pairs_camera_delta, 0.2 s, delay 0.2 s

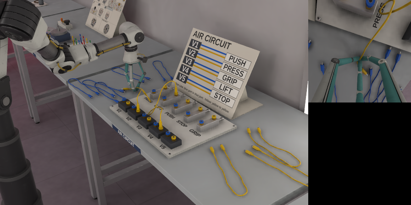R -92 -67 2004, 7 87 48, -94 22 -27, 0, tips 0 -6 200, 4 4 200, -4 4 200. Base. Camera 902, -7 -88 -48

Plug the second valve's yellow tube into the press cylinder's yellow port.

position x=+26 y=-12 z=+17 rotation rx=+0.1 ry=+0.0 rz=-0.1 grip=+10 thumb thumb_x=+0 thumb_y=+14 thumb_z=-5 index index_x=-15 index_y=-10 index_z=-7 middle middle_x=+16 middle_y=-11 middle_z=-8 | base forward=+0 left=+0 turn_left=+0.0
